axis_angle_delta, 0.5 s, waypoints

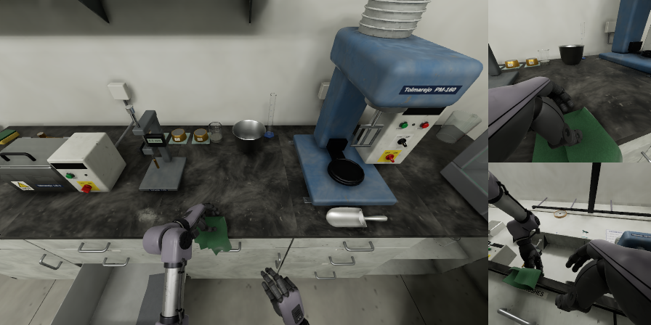R 395 -70 800, 79 57 -22, 26 0 96, 55, tips 15 12 124, 24 81 125, 5 82 125, -11 40 66, -27 38 59. L 581 112 841, 13 -56 -82, -99 -2 -14, 44, tips 15 -17 124, 23 -76 125, 5 -76 125, -11 -40 66, -27 -38 60. Base. Head 0 46. Camera 241 0 1505, 70 0 -72, 0 -100 0

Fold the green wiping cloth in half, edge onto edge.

right position: 0.0 0.0 0.0; gripper: 5.5; thumb: 0.0 0.0 0.0; index: 0.0 0.0 0.0; ring: 0.0 0.0 0.0; little: 0.0 0.0 0.0
left position: 3.1 -0.1 -0.1; rotation: 0.11 -0.12 0.99 3.3; gripper: 4.4; thumb: -0.2 0.0 0.0; index: 0.0 0.0 0.0; middle: 0.0 0.0 0.0; ring: 0.0 0.0 0.0; little: 0.0 0.0 0.0
